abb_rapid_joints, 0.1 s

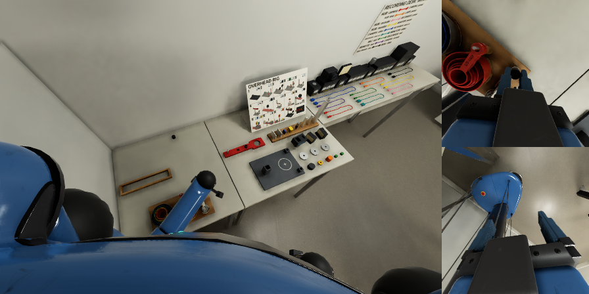R joints -1 -55 144 0 -89 1, 123 -215 174, 0 0 -100, 0 -100 0, 94. L joints -21 -14 106 -18 -91 85, 359 183 81, 13 28 -95, 91 -42 0, 21. Torso joints 835. Base. Head 12 58. Camera 97 14 927, 52 11 -85, 21 -98 0
T_ROB_R: MoveAbsJ [-0.6,-54.7,143.8,0.0,-89.1,0.6], vmax, fine, tool0;
T_ROB_R: g_MoveTo 94.0;
T_ROB_L: MoveAbsJ [-20.9,-14.0,106.1,-18.0,-90.8,85.3], vmax, fine, tool0;
T_ROB_L: g_MoveTo 20.8;
Set_torso [835.5];
Set_base [0.0,0.0,0.0];
Set_head [12.0,57.9];

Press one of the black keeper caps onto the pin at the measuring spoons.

T_ROB_R: MoveAbsJ [-1.2,-54.4,143.8,0.0,-89.4,1.2], vmax, fine, tool0;
T_ROB_L: MoveAbsJ [-20.6,-13.6,104.5,-18.0,-89.6,85.4], vmax, fine, tool0;
T_ROB_L: g_MoveTo 0.0;
